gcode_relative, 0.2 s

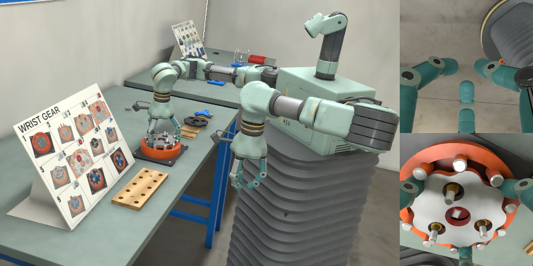R 440 -335 55, 0 0 -100, -79 -62 0, 97, tips 0 -55 147, 40 23 146, -60 33 147. L 409 165 141, 0 0 -100, -16 -99 0, 21, tips 0 18 146, 16 -9 147, -16 -9 147. Base. Camera 1001 924 676, -46 -80 -39, -88 46 11

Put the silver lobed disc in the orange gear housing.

T1 G91 G1 X-0.3 Y-0.8 Z-1.5 A0.0 B0.0 C0.0 S82.4
T1 M100 (thumb) 0.0 -16.0 2.5
T1 M100 (index) 20.3 10.1 7.0
T1 M100 (middle) -23.8 13.2 2.0
T2 G91 G1 X0.0 Y0.0 Z0.0 A0.0 B0.0 C0.0 S20.9
